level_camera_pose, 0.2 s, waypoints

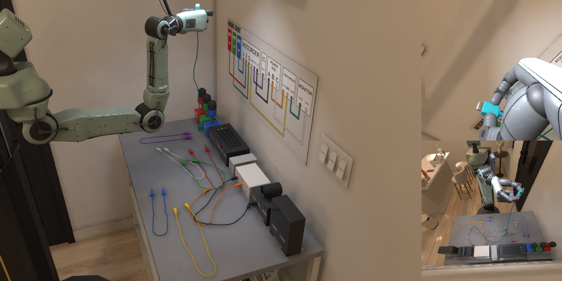R -57 372 1607, 5 3 100, 100 7 -6, 6, tips 23 38 128, 24 72 131, 8 54 76, -13 52 67. Base. Camera 1894, -1 52 85, 100 1 0
R486593652505503600600507494006t500500500i500500500m500500500r500500500 B500500500

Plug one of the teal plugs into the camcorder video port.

R486593652506503600600507494000t501511496i502489495m500499501r500499500 B501500500
